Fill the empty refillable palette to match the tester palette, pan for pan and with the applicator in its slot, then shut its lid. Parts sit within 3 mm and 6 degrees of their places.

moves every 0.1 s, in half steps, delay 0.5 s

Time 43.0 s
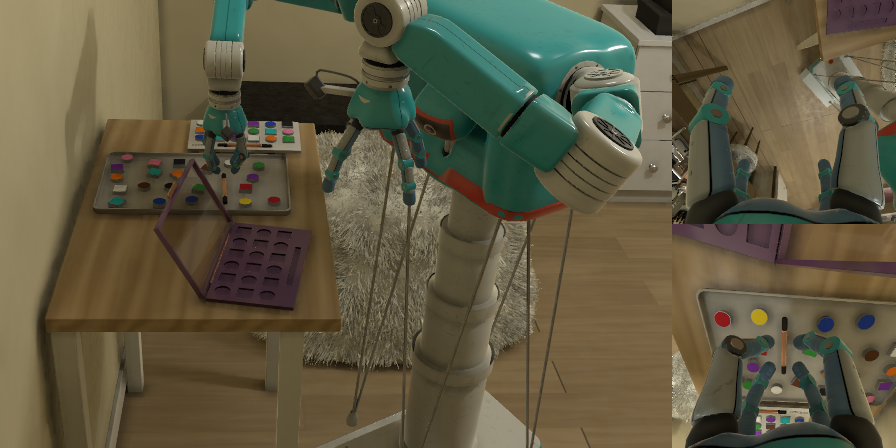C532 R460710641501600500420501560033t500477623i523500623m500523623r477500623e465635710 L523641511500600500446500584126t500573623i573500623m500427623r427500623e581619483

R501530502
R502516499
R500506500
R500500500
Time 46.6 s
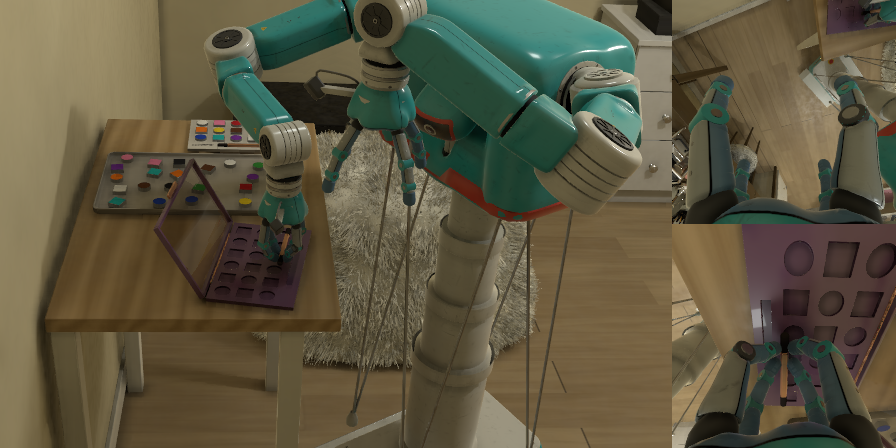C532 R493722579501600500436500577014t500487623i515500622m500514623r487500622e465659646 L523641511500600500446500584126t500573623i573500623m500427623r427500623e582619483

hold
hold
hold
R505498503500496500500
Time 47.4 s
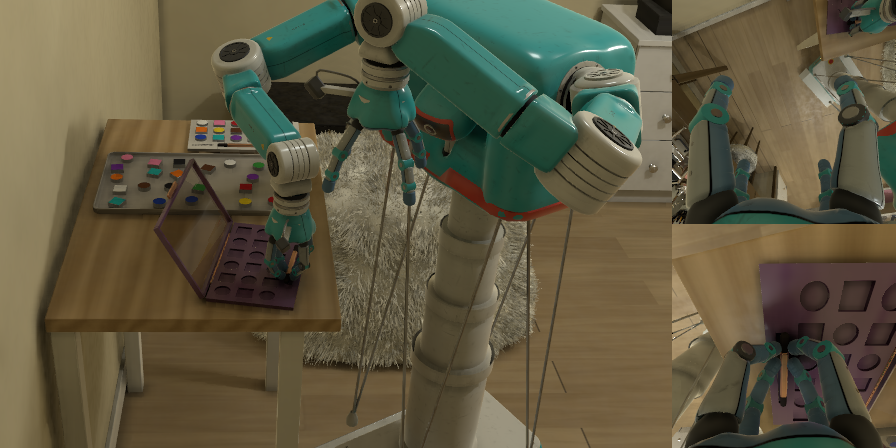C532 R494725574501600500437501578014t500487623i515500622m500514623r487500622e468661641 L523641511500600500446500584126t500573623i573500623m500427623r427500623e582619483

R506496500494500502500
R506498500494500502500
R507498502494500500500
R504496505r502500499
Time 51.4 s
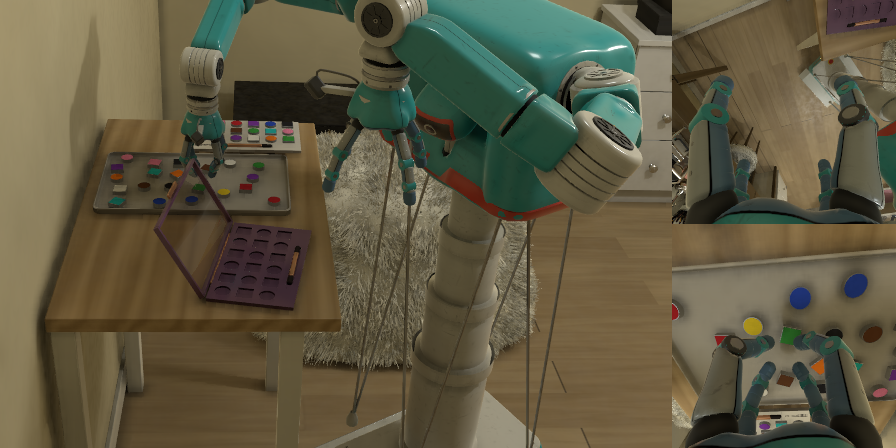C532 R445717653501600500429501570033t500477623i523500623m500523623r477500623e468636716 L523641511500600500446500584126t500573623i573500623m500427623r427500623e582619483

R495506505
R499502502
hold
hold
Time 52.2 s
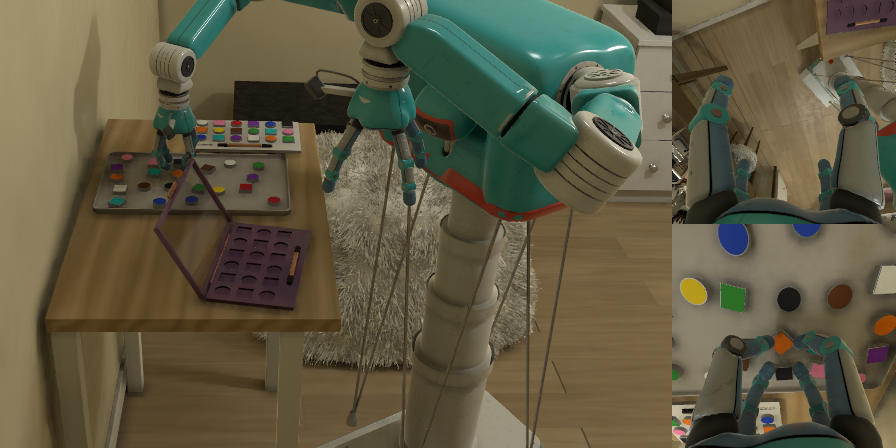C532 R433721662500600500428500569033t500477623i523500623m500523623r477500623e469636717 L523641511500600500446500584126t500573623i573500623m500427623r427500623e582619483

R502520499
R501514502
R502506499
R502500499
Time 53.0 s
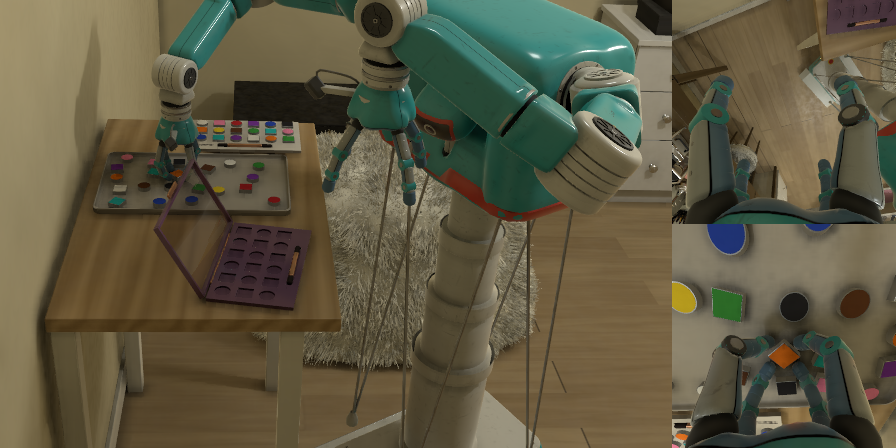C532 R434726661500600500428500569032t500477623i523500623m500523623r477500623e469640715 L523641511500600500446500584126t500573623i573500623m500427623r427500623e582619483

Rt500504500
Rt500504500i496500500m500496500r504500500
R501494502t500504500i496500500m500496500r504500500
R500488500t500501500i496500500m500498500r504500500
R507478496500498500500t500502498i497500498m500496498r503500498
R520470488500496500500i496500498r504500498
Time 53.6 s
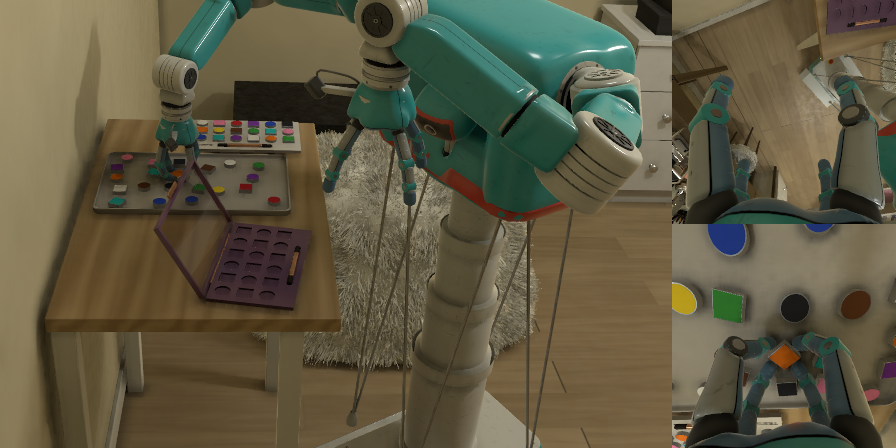C532 R434726661500600500427500569026t500480623i520500623m500520623r480500623e469640716 L523641511500600500446500584126t500573623i573500623m500427623r427500623e582619483

R541470476500492500500t500503499i497500498r503500498
R564476462500488500500
R579486447500484500500
R586492435500482500500t500502499
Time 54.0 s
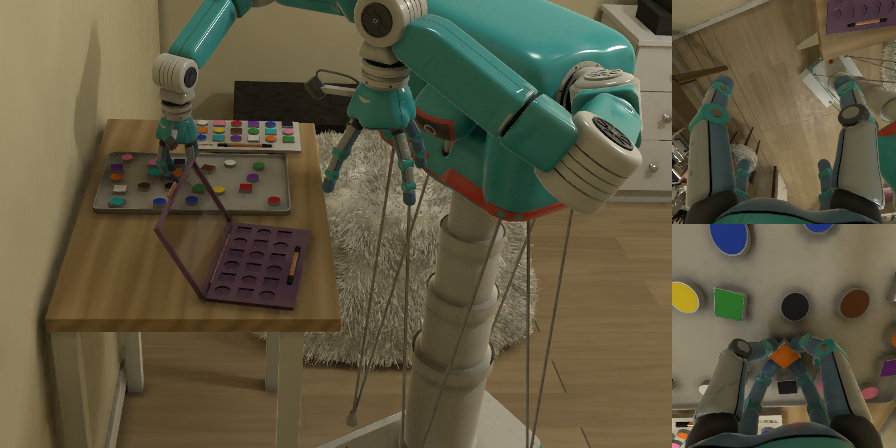C532 R435725661500600500427500568024t500482623i518500623m500519623r482500623e469639716 L523641511500600500446500584126t500573623i573500623m500427623r427500623e582619483

R584496427500482500500e477518461
R578498421499482498500
R572498414499482498500
R562498408500482500500
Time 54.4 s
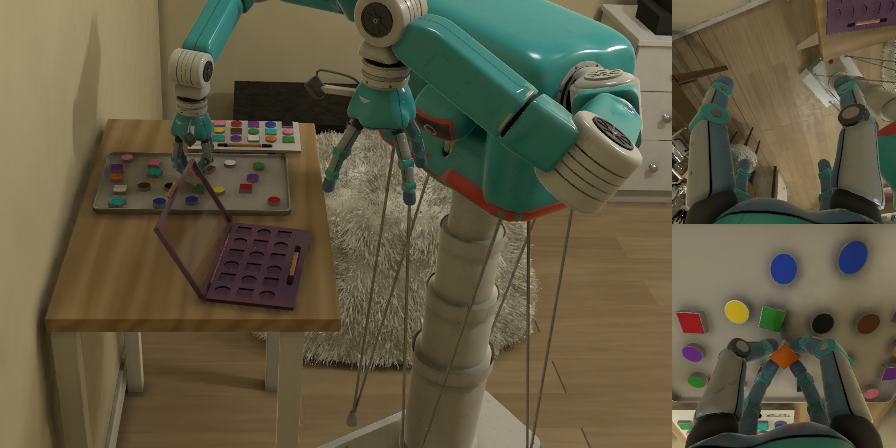C532 R445720655500600500423500563023t500482623i518500623m500519623r482500623e469637716 L523641511500600500446500584126t500573623i573500623m500427623r427500623e582619483

R551498405500482500500
R542498403500482500500
R533496400500482500500
R523494396500482500500e487518394
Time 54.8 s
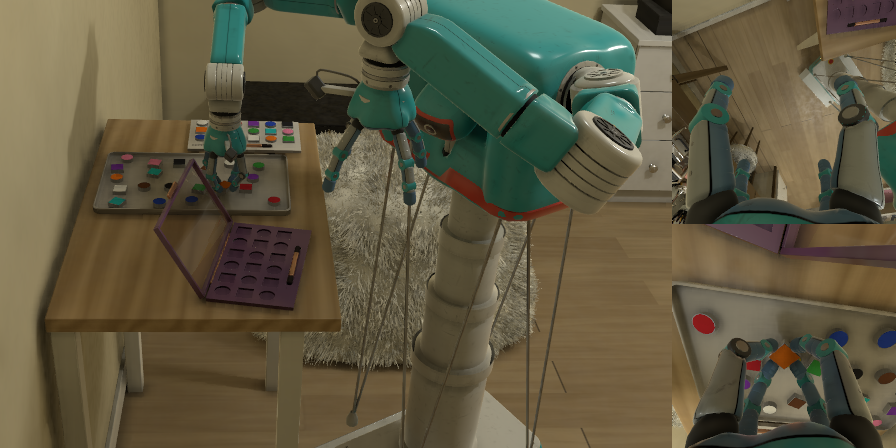C532 R464720636501600500414501551023t500482623i518500623m500519623r482500623e463643705 L523641511500600500446500584126t500573623i573500623m500427623r427500623e582619483

R516494392498482501500e493508392
R509494390498482501500
R507494388500482500500
R505496391500482500500
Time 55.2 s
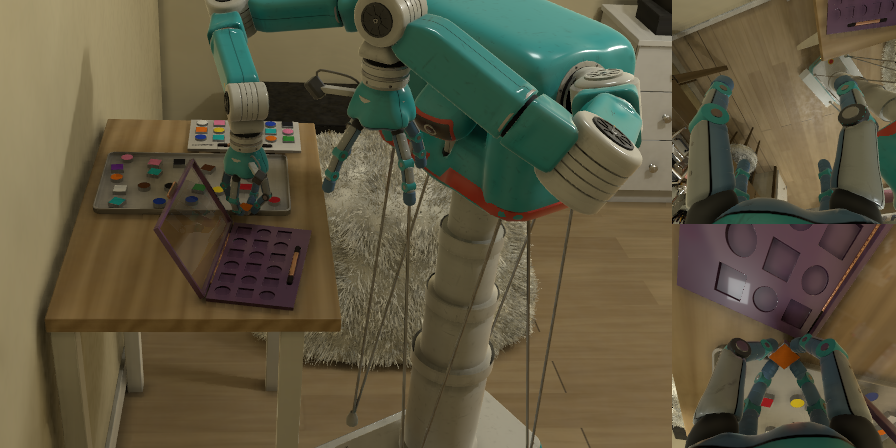C532 R474721615500600501408500539023t500482623i518500623m500519623r482500623e459651684 L523641511500600500446500584126t500573623i573500623m500427623r427500623e582619483

R503496391498482501500
R499494392498482501500
R494500404498484501500
R493510423498488501500
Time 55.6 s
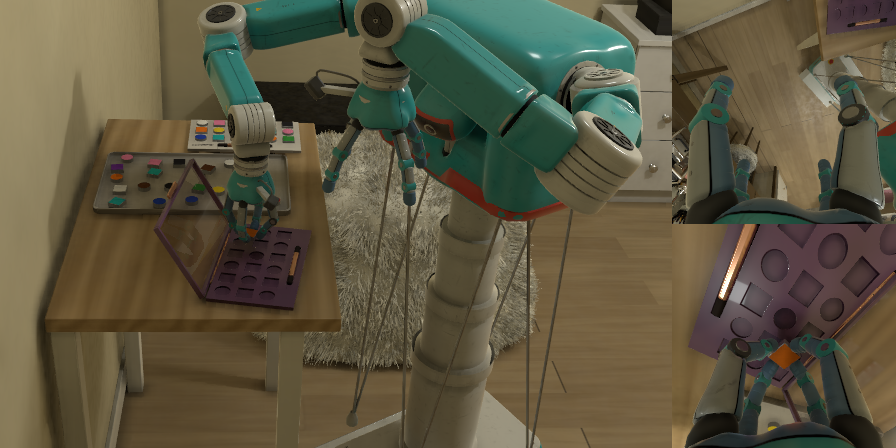C532 R476720592501600501403500526023t500482623i519500623m500519623r482500623e459653661 L523641511500600500446500584126t500573623i573500623m500427623r427500623e582619483

R494514450498492501500
R497514476
R498512494499498502500
R500508500
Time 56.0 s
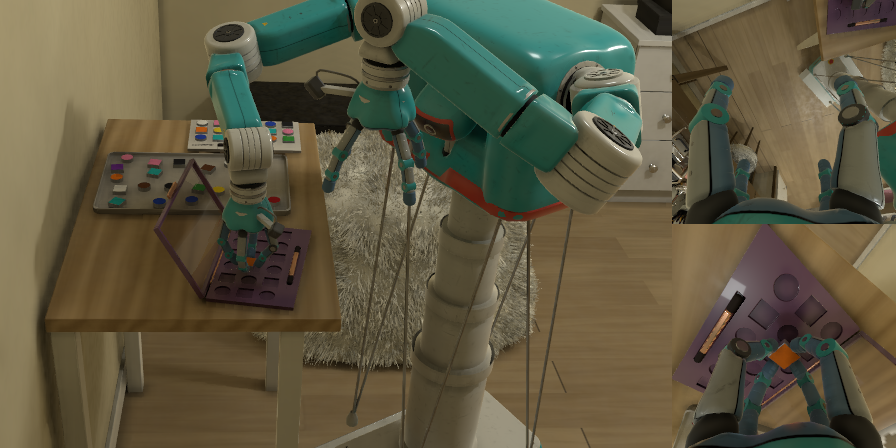C532 R476720569501600501401501513023t500482623i519500623m500519623r482500623e466654639 L523641511500600500446500584126t500573623i573500623m500427623r427500623e582619483

hold
hold
hold
R501498502
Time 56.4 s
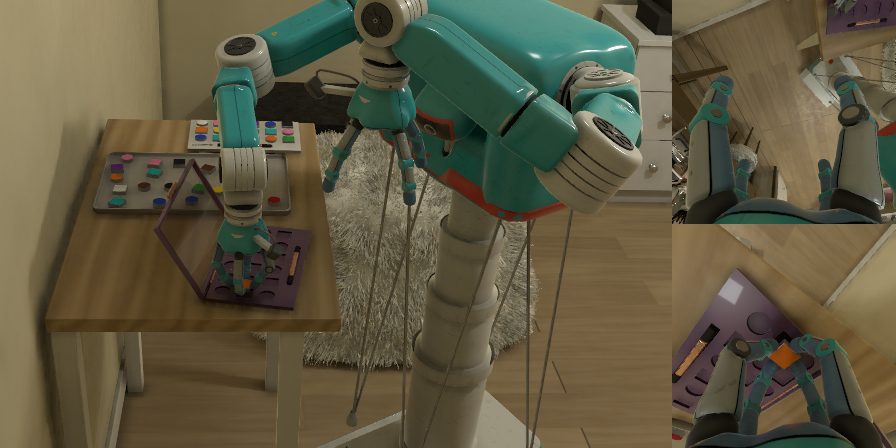C532 R476724562500600500400500509023t500482623i519500623m500519623r482500623e470656633 L523641511500600500446500584126t500573623i573500623m500427623r427500623e582619483

hold
R501500502
hold
hold
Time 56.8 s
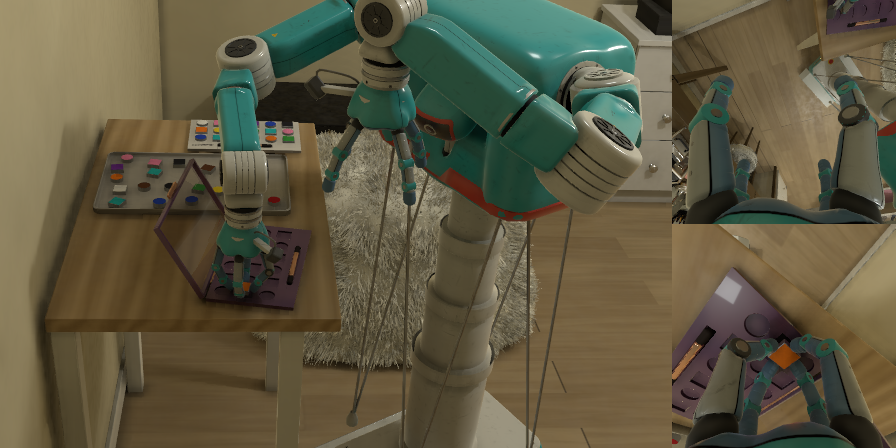C532 R476724562500600500400500509023t500482623i519500623m500519623r482500623e471656633 L523641511500600500446500584126t500573623i573500623m500427623r427500623e582619483

hold
R503498503500498500500
R505498503
hold
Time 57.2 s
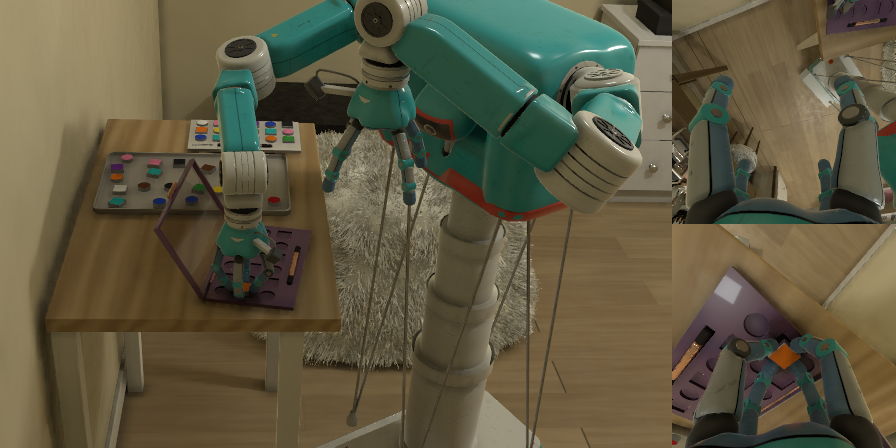C532 R475725562500600500400500509023t500482623i519500623m500519623r482500623e471657633 L523641511500600500446500584126t500573623i573500623m500427623r427500623e582619483

hold
hold
hold
hold
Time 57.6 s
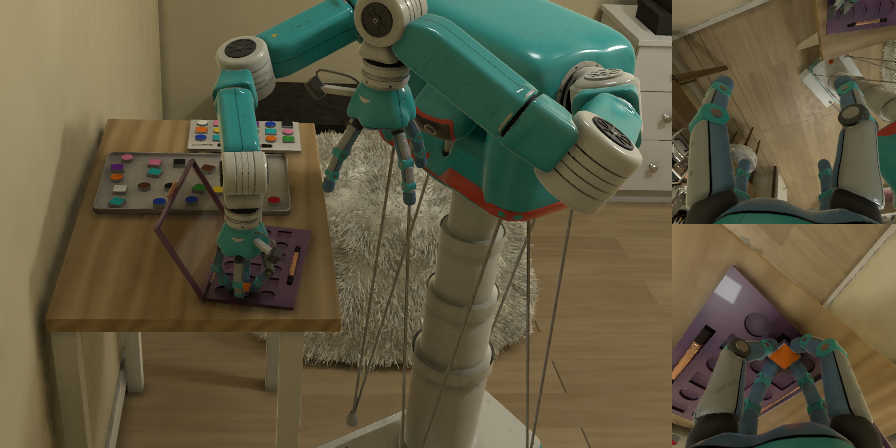C532 R476725562500600500400500508023t500482623i519500623m500519623r482500623e471657633 L523641511500600500446500584126t500573623i573500623m500427623r427500623e582619483

R502496501
hold
hold
R502498499m500498499r502499499
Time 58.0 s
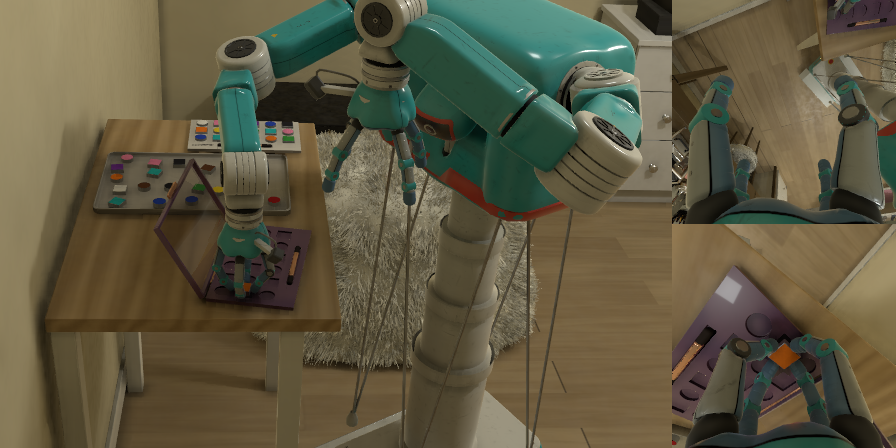C532 R476725562500600500400500508023t500482623i519500623m500519623r482500623e471657633 L523641511500600500446500584126t500573623i573500623m500427623r427500623e582619483

Rt500501500i499500500m500499500r501500500
R502496499t500499500i501500500m500501500r499500500
R504494499t500498500i502500500m500502500r498500500
R509492493t500496500i504500500m500503500r496500500
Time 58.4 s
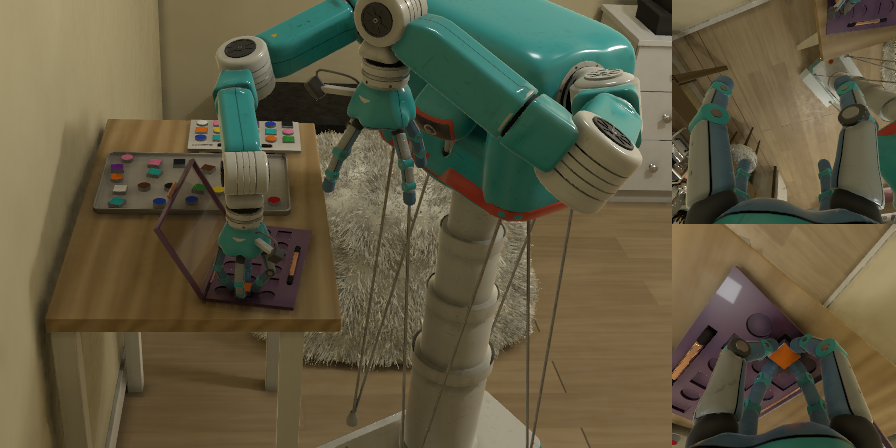C532 R476725562500600500400500508023t500482623i519500623m500519623r482500623e470657633 L523641511500600500446500584126t500573623i573500623m500427623r427500623e582619483

R513494488t500497500i503500500r497500500
R513496488t500497500
R508494492m500501500r498500500
R503488497m500501500
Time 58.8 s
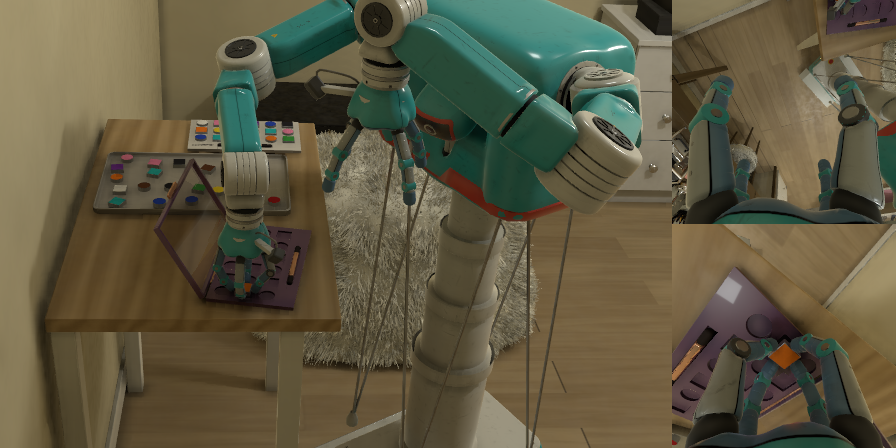C532 R476725562500600500400500508025t500481623i519500623m500520623r481500623e471657633 L523641511500600500446500584126t500573623i573500623m500427623r427500623e582619483

R502484501
R503476510e489482507
R504470524500502500500
R506470550500504500500i501500500
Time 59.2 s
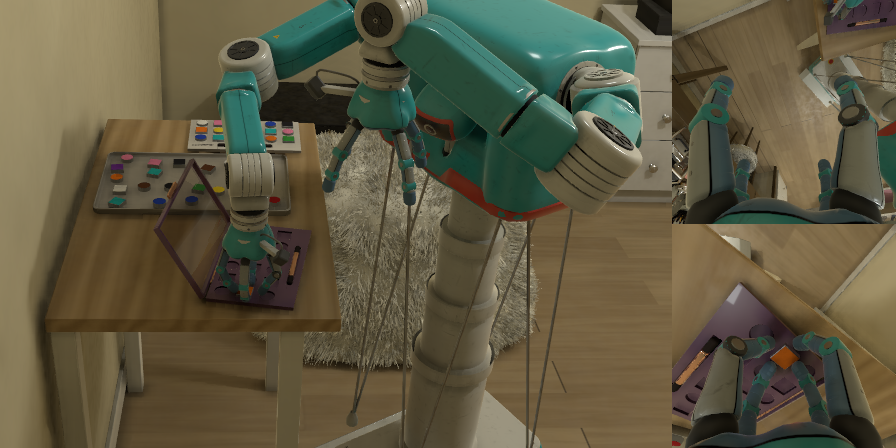C532 R478724560500600500400500508031t500477623i522500623m500522623r478500623e472656631 L523641511500600500446500584126t500573623i573500623m500427623r427500623e582619483

R509476578502506499500
R508486597502506499500
R504494607500506500500
R498498613500506500500
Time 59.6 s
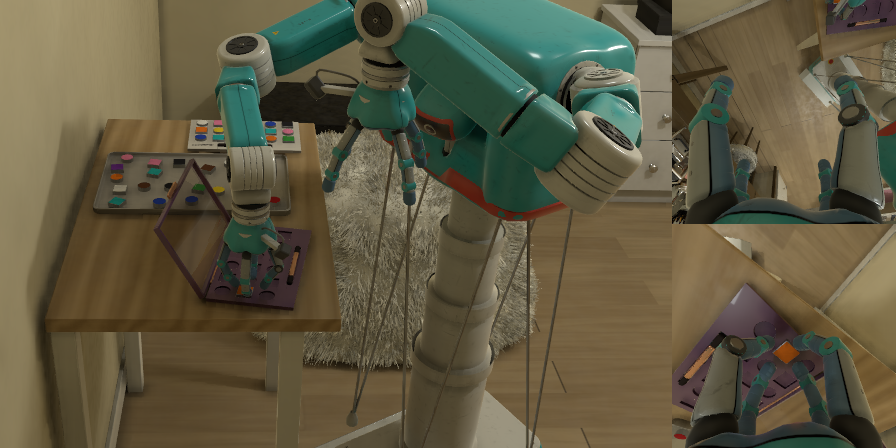C532 R479720562500600500400500509032t500477623i523500623m500523623r477500623e470653633 L523641511500600500446500584126t500573623i573500623m500427623r427500623e582619483

R493498610500506500500
R488498607502506499500e484486602
R484498606502508499500e491480602
R473498605501508498500e500480604
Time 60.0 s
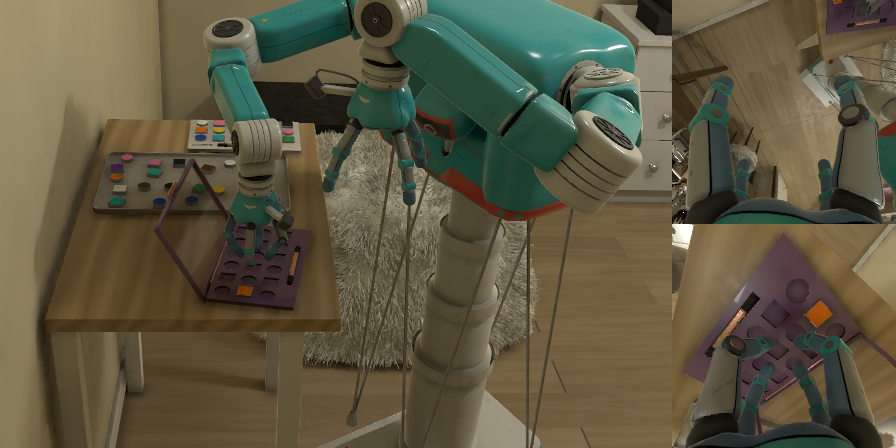C532 R479717581500600500401500513032t500477623i523500623m500523623r477500623e461652650 L523641511500600500446500584126t500573623i573500623m500427623r427500623e582619483

R464500603499506498500e507478610
R458498603500506500500e515472606
R453498600500506500500e521468598
R445496594500506500500
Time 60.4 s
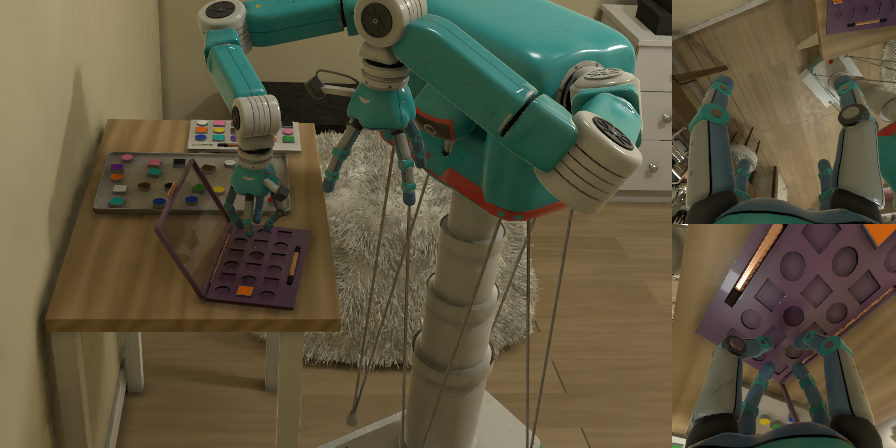C532 R477717601500600500402500517032t500477623i523500623m500523623r477500623e458651667 L523641511500600500446500584126t500573623i573500623m500427623r427500623e582619483

R437496586502506499500
R425494573502506499500
R415494559500506500500
R405496541501508502500
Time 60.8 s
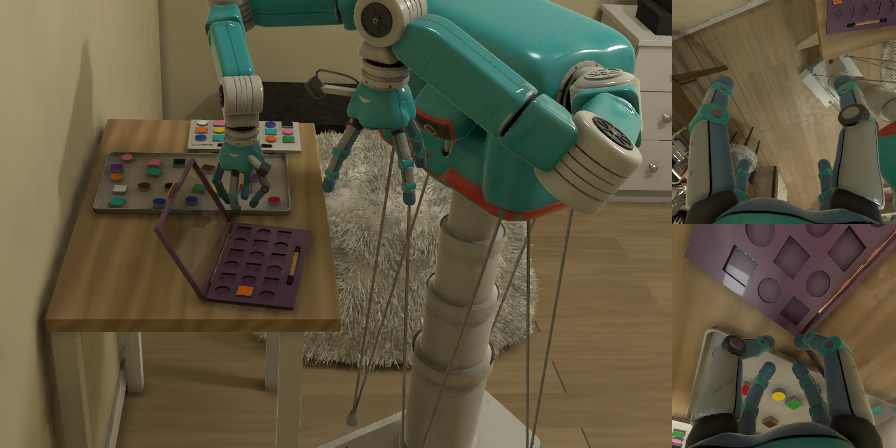C532 R467718626500600500403500523032t500477623i523500623m500523623r477500623e460644696 L523641511500600500446500584126t500573623i573500623m500427623r427500623e582619483

R399496524501508502500
R397496501500506500500
R396496483500506500500
R399496466501506502500e472518427
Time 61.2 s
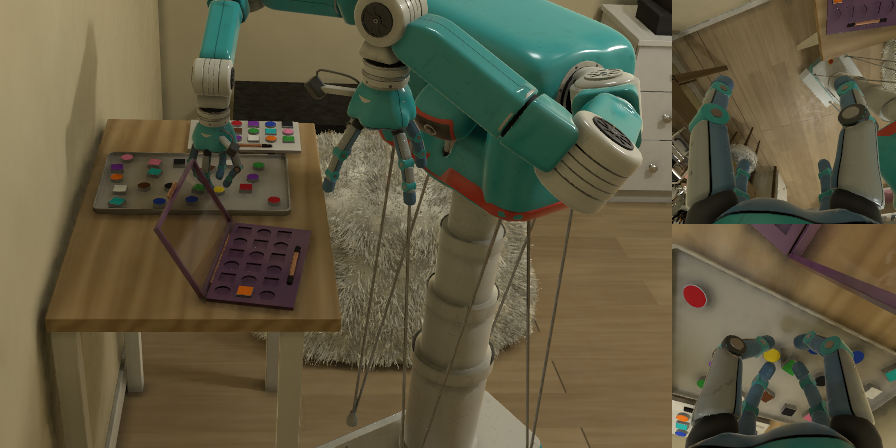C532 R450717642501600500404501527032t500477623i523500623m500523623r477500623e464639708 L523641511500600500446500584126t500573623i573500623m500427623r427500623e582619483

R407498455501506502500e472518414
R426502456501506502500
R447510465
R467510478501504502500
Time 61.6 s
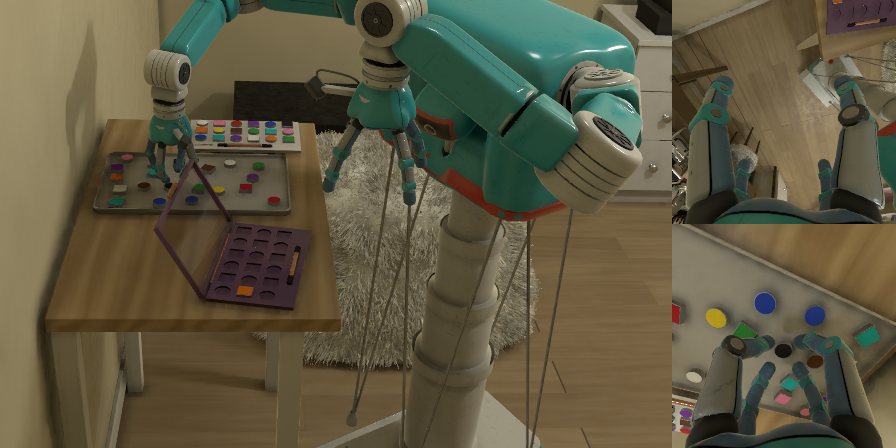C532 R428717643501600500405501532032t500477623i523500623m500523623r477500623e462641702 L523641511500600500446500584126t500573623i573500623m500427623r427500623e582619483

R482508488
R493506496
R498504499
hold
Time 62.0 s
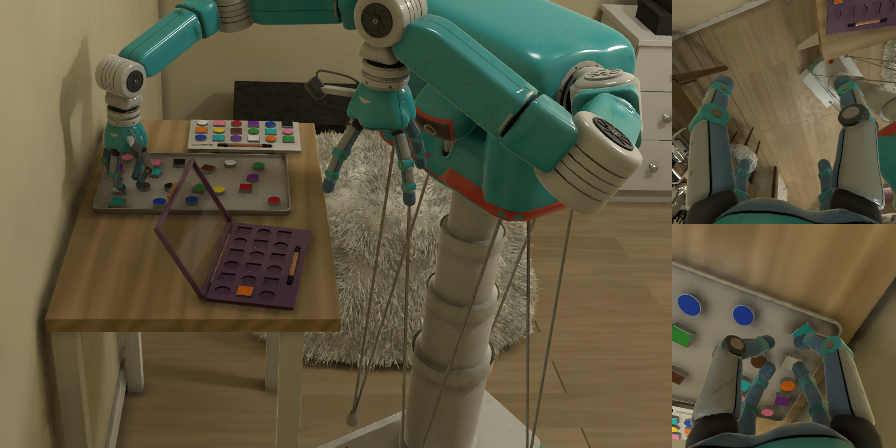C532 R412719633501600500407501536032t500477623i523500623m500523623r477500623e458646685 L523641511500600500446500584126t500573623i573500623m500427623r427500623e582619483

hold
hold
R502506501
R504516501
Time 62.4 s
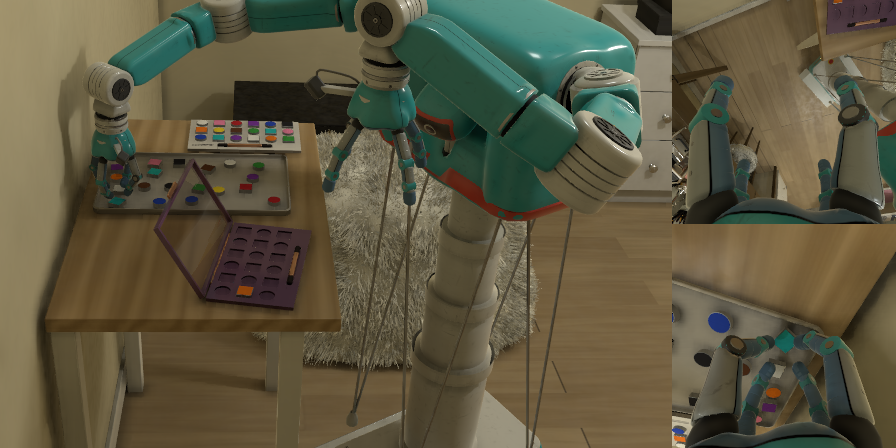C532 R409721631500600501407500537032t500477623i523500623m500523623r477500623e457647681 L523641511500600500446500584126t500573623i573500623m500427623r427500623e582619483

R504516499
R502510499
R502504501
R502502501
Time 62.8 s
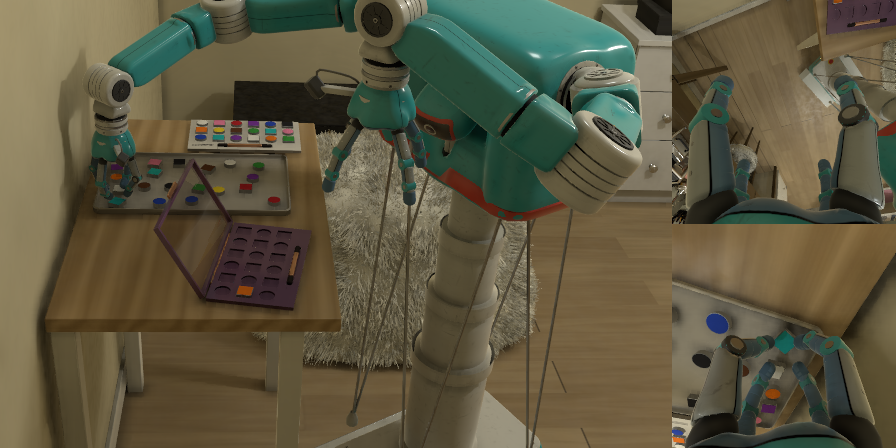C532 R409722631500600501407500537032t500477623i523500623m500523623r477500623e458648681 L523641511500600500446500584126t500573623i573500623m500427623r427500623e582619483

hold
R500500500
R500502500
R500504500
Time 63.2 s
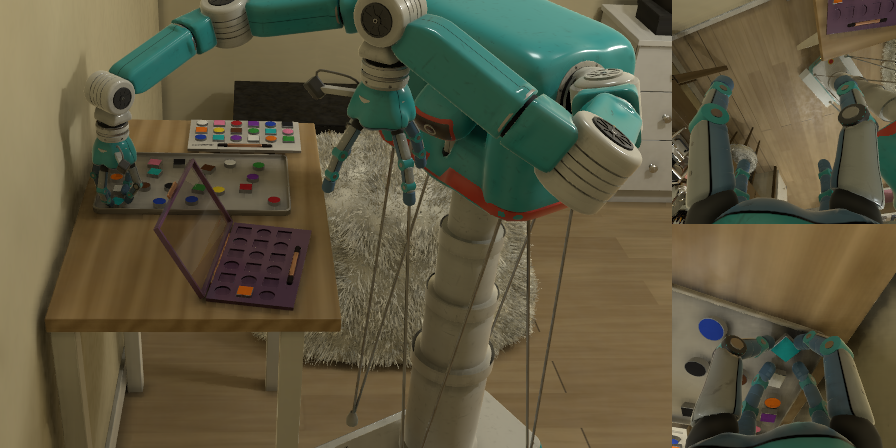C532 R409725631500600501407500537032t500477623i523500623m500523623r477500623e458650680 L523641511500600500446500584126t500573623i573500623m500427623r427500623e582619483

R502502499
R502500499
hold
Ri501500501
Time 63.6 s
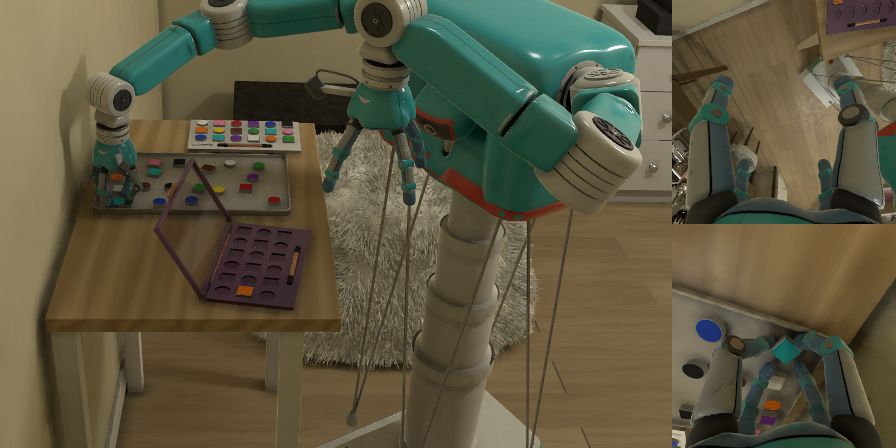C532 R409726631500600501407500537032t500477623i523500623m500523623r477500623e458650680 L523641511500600500446500584126t500573623i573500623m500427623r427500623e582619483

hold
hold
R502500501500498500500t500504500i496500500m500496500r504500500
hold
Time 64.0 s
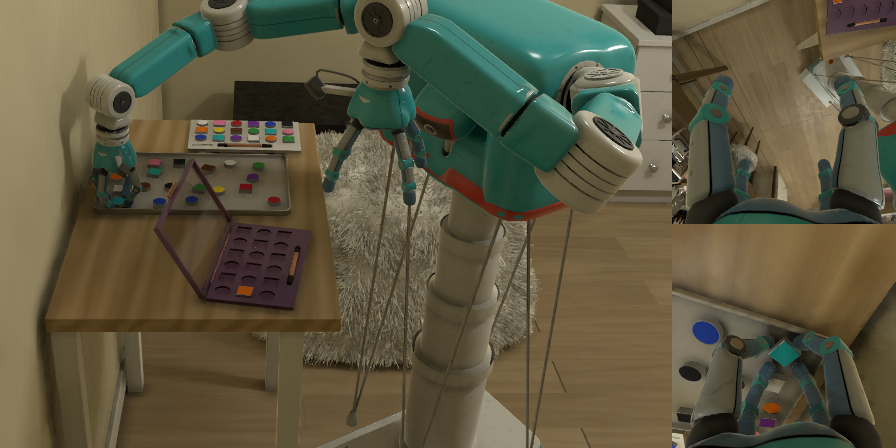C532 R409726631500600500407500537032t500477623i522500623m500523623r477500623e458651680 L523641511500600500446500584126t500573623i573500623m500427623r427500623e582619483

Rt500504500i496500500m500496500r504500500
R501500502t500504500i496500500m500496500r504500500
R501496502t500504500i496500500m500496500r504500500
R501490502t500501500i499500500m500499500r501500500
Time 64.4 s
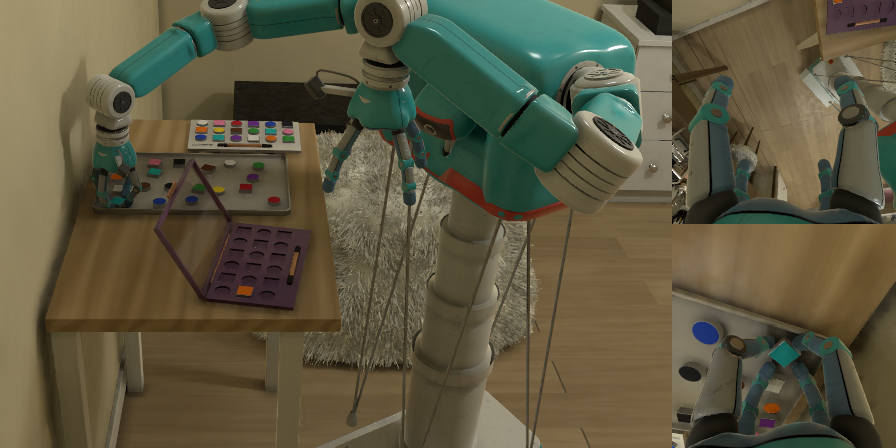C532 R409726631500600500407500537031t500478623i521500623m500522623r477500623e458651680 L523641511500600500446500584126t500573623i573500623m500427623r427500623e582619483

R508480508t500502499i496500498m500496498r504500498
R519468516
R538468531500496500500
R562478545500494500500e514470579
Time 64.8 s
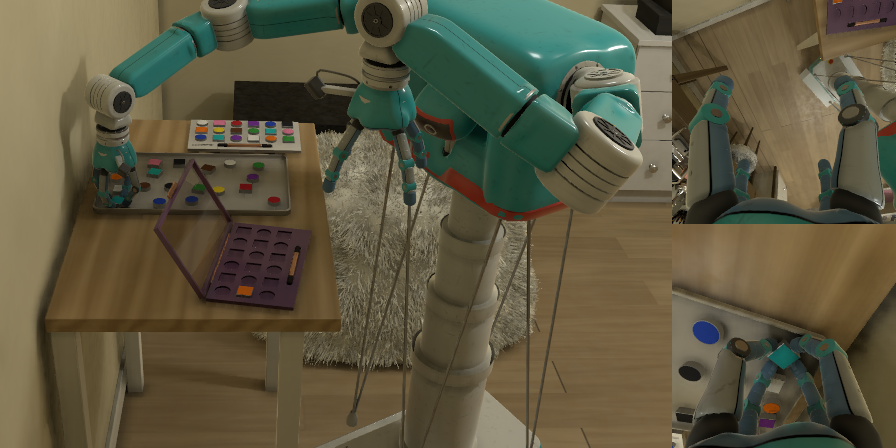C532 R409726631500600500407500536023t500482623i518500623m500519623r481500623e458651680 L523641511500600500446500584126t500573623i573500623m500427623r427500623e582619483

R582490550500494500500e523470589
R598496546499494498500e524472580
R608498530499494498500
R611496513499494498500
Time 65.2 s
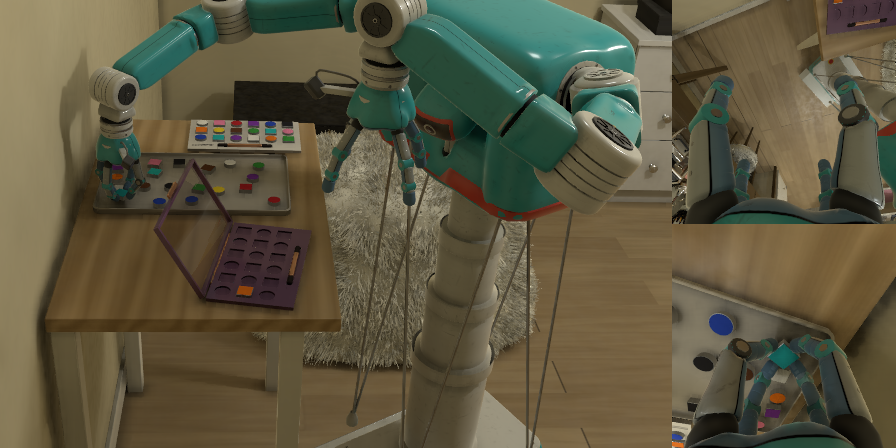C532 R413722635500600501406500535023t500482623i518500623m500518623r481500623e458647687 L523641511500600500446500584126t500573623i573500623m500427623r427500623e582619483

R608494493499492498500
R605496473500492500500
R597498454500494500500
R591498440499494498500
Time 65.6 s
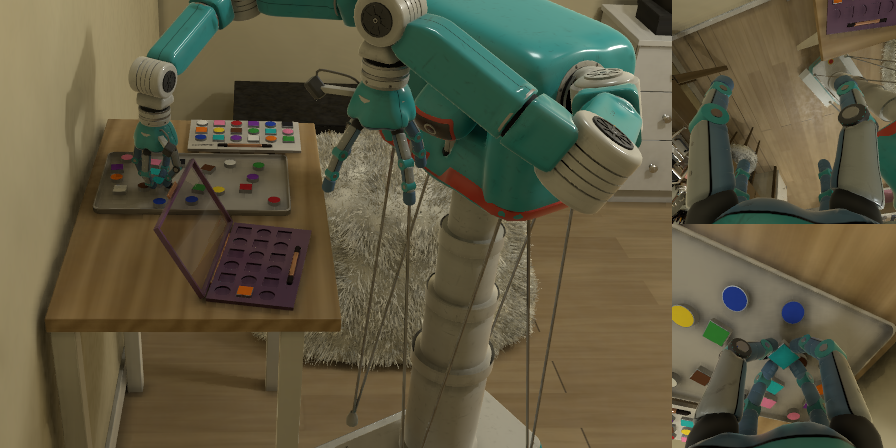C532 R433721644500600500405500531023t500482623i518500623m500518623r481500623e463641704 L523641511500600500446500584126t500573623i573500623m500427623r427500623e581619483

R582496428499492498500
R577496419500492500500e475528424
R569496412500494500500
R563496404500494500500
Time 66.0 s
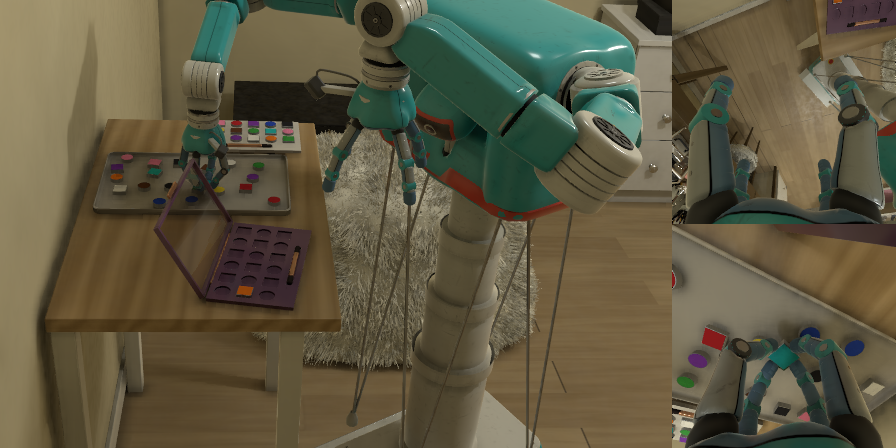C532 R455721639500600500403500526023t500482623i518500623m500518623r481500623e464641706 L523641511500600500446500584126t500573623i573500623m500427623r427500623e581619483

R553496400499492498500
R544496397500492500500
R535494395500494500500
R530494392500494500500e508510388
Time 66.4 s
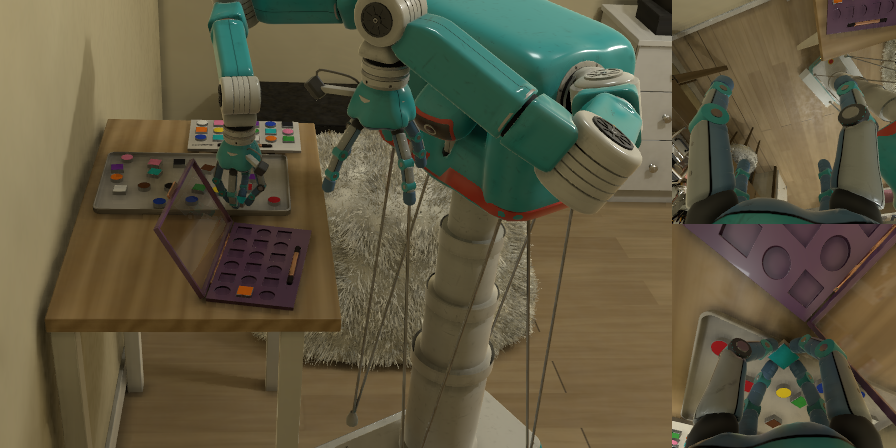C532 R470721625500600500402500521023t500482623i518500623m500518623r481500623e460646696 L523641511500600500446500584126t500573623i573500623m500427623r427500623e582619483

R524496392498492501500
R516498394498492501500
R509504406498494501500
R506510424500496500500
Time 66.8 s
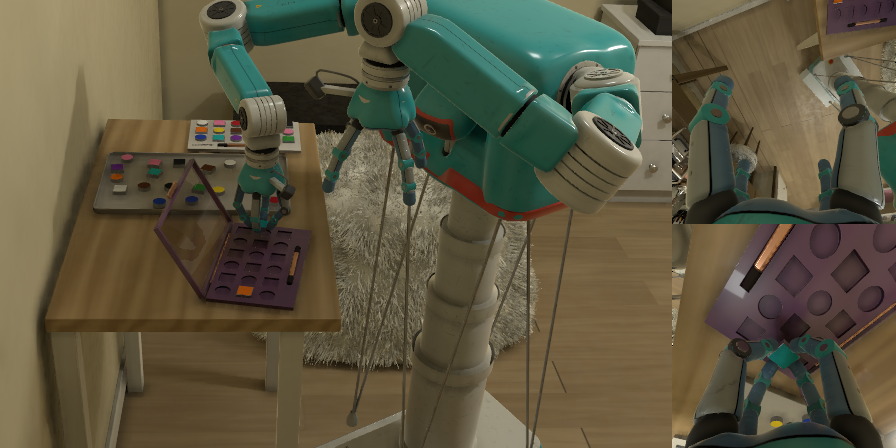C532 R482720601500600501401500516023t500482623i518500623m500518623r481500623e459654668 L523641511500600500446500584126t500573623i573500623m500427623r427500623e582619483

R504514447500496500500
R501514475
R500512494
R502506499498500501500
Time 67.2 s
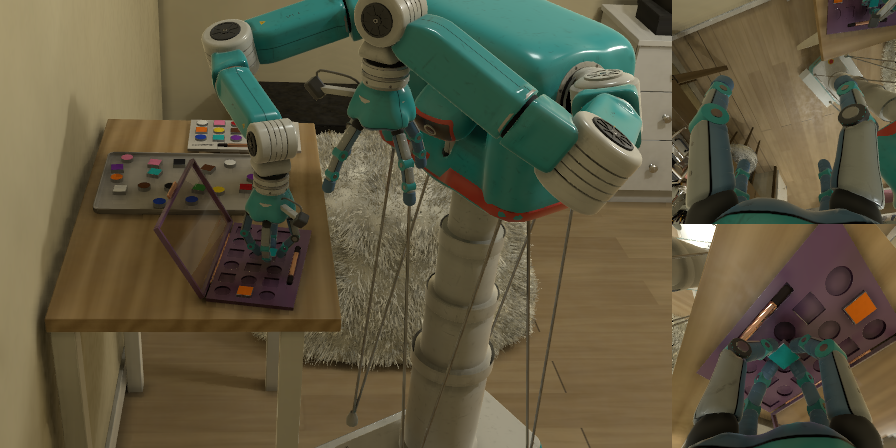C532 R486721578501600500401500511023t500482623i518500623m500518623r481500623e464656646 L523641511500600500446500584126t500573623i573500623m500427623r427500623e582619483

R502502501
R502498501
hold
hold
